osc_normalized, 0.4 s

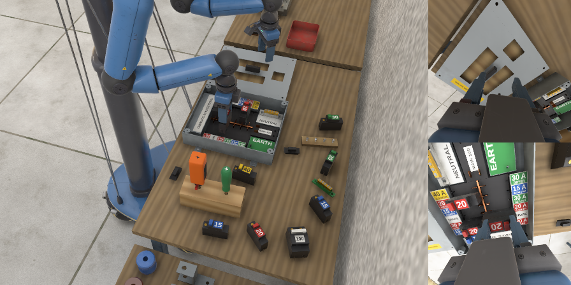R 263 -181 104, 0 0 -100, -35 -94 0, 43. L 435 117 123, 0 0 -100, 29 -96 0, 60. Base. Camera 189 -1118 1102, 2 63 -78, 100 -4 0

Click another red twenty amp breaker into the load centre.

[0.000, 0.002, -0.192, 0.000, 0.000, 0.000, 0.29, 0.000, 0.000, 0.000, 0.000, 0.000, 0.000, -0.28, 0.000, 0.000, 0.000]
